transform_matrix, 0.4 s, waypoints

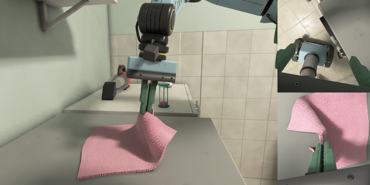R 474 -383 98, 13 -6 -99, 87 -48 14, 3. L 484 -43 224, 0 0 -100, 0 -100 0, 110. Camera 755 -10 238, -56 -80 -21, -82 58 -2
right matrix: 0.481 0.867 0.131 0.474 0.877 -0.478 -0.058 -0.383 0.012 0.143 -0.990 0.098; gripper: 0.003
left matrix: 1.000 0.000 0.000 0.484 0.000 -1.000 0.000 -0.043 0.000 0.000 -1.000 0.224; gripper: 0.110

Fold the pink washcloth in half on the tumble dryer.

right matrix: 0.472 0.854 0.220 0.547 0.881 -0.464 -0.091 -0.420 0.025 0.237 -0.971 0.061; gripper: 0.000
left matrix: 1.000 0.000 0.000 0.485 0.000 -1.000 0.000 -0.043 0.000 0.000 -1.000 0.224
